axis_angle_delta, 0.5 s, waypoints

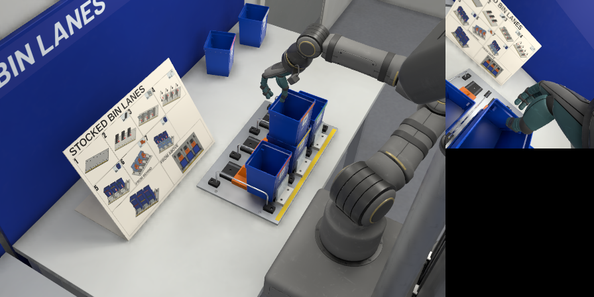R 384 -258 249, -14 2 -99, 99 -8 -15, 27, tips 13 19 104, 18 60 105, 4 59 105. Base. Camera -39 679 1159, 36 -57 -74, -85 -52 -1

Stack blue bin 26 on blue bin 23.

position: 8.9 9.2 0.1; rotation: -0.05 -0.81 0.58 10.9; gripper: 2.7; thumb: 0.0 0.0 -0.1; index: 0.0 0.0 -0.1; middle: 0.1 0.0 0.0
